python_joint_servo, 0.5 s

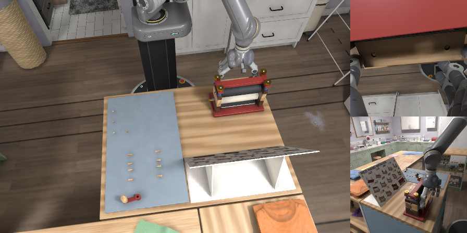R joints -47 27 -5 112 -9 47 128, 428 343 110, 1 1 -100, -17 -98 -1, 132, tips 0 -92 175, 30 93 176, 0 64 180, -30 65 181. Torso joints 805. Base. Camera 1213 -7 1055, -54 4 -84, 13 99 -4
arm.servo_j([-0.822, 0.475, -0.085, 1.954, -0.155, 0.813, 2.238])
arm.gripper.move(0.132)
arm.move_thumb(0.000, -0.092, 0.175)
arm.move_index(0.030, 0.093, 0.176)
arm.move_middle(0.000, 0.064, 0.180)
arm.move_ring(-0.030, 0.065, 0.181)
torso.move(0.805)
base.move(0.000, 0.000, 0.000)

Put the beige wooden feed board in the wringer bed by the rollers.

arm.servo_j([-0.824, 0.487, -0.084, 1.956, -0.149, 0.796, 2.243])
arm.gripper.move(0.126)
arm.move_thumb(0.000, -0.083, 0.178)
arm.move_index(0.030, 0.074, 0.181)
arm.move_middle(0.000, 0.073, 0.180)
arm.move_ring(-0.030, 0.075, 0.180)
base.move(0.000, 0.000, -0.001)
